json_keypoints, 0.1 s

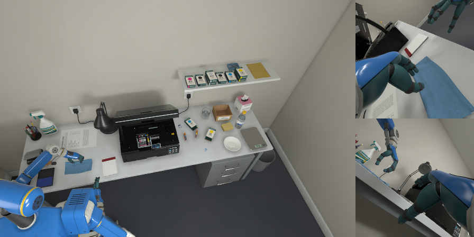R 375 -212 770, 88 -8 -47, 47 -4 88, 96, tips 15 -12 123, 21 106 124, 4 106 125. L 574 -64 808, 0 0 -100, 2 100 0, 34, tips 15 -22 124, 21 -71 126, 4 -71 125. Base. Camera -339 -565 2387, 59 -17 -79, -21 -98 5
{"right": {"points": [269.1, -202.4, 826.8, 347.4, -209.4, 719.1, 401.7, -214.5, 821.5], "thumb": [15.3, -12.5, 122.9], "index": [21.2, 105.8, 124.2], "middle": [4.0, 106.4, 124.7]}, "left": {"points": [574.1, -63.7, 928.4, 574.6, -36.8, 808.4, 573.6, -90.6, 808.5], "thumb": [15.4, -22.4, 124.3], "index": [21.1, -71.0, 125.6], "middle": [3.8, -71.2, 124.9]}, "base": [0.0, 0.0, 0.000]}

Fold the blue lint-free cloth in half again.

{"right": {"points": [269.5, -202.5, 826.9, 347.6, -209.5, 719.2, 402.1, -214.7, 821.5], "thumb": [15.4, -12.2, 122.9], "index": [20.2, 105.8, 124.2], "middle": [4.0, 99.4, 125.7]}, "left": {"points": [574.2, -63.6, 928.1, 574.7, -36.7, 808.1, 573.8, -90.5, 808.1], "thumb": [15.5, -22.4, 124.0], "index": [21.1, -71.0, 125.7], "middle": [3.8, -71.7, 125.2]}, "base": [0.0, 0.1, 0.000]}
